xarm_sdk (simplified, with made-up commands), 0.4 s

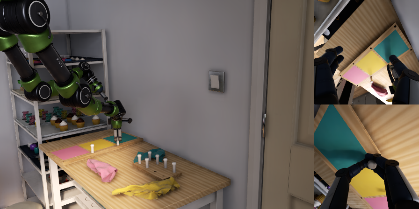R 612 164 830, 13 23 -97, -41 -87 -26, 0, tips 0 0 142, 12 5 145, -12 4 144. L 603 382 983, 0 0 -100, 70 -71 0, 109, tips 0 64 146, 12 -62 147, -12 -63 147. Base. Camera -204 -1303 1383, 59 78 -21, 80 -60 -3
right.set_servo_cartesian([611.6, 163.7, 830.4, -164.9, -1.0, -25.3])
right.set_gripper_position(0)
right.move_thumb(0.0, 0.2, 141.9)
right.move_index(11.5, 4.5, 144.8)
right.move_middle(-11.5, 3.5, 144.1)
left.set_servo_cartesian([602.6, 382.0, 983.3, 180.0, 0.0, 44.8])
left.set_gripper_position(737)
left.move_thumb(0.0, 63.8, 145.7)
left.move_index(11.5, -62.3, 146.6)
left.move_middle(-11.5, -62.9, 146.6)
base.move(0.0, 0.0, 0.0)

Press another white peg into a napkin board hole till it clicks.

right.set_servo_cartesian([611.3, 164.0, 824.5, -165.0, -1.0, -25.3])
right.move_thumb(0.0, 9.1, 137.5)
right.move_index(11.5, -3.3, 140.4)
right.move_middle(-11.5, -3.3, 140.8)
left.set_servo_cartesian([602.3, 382.0, 983.3, 180.0, 0.0, 44.8])
left.move_thumb(0.0, 64.1, 145.6)
left.move_index(11.5, -62.7, 146.5)
left.move_middle(-11.5, -62.6, 146.5)
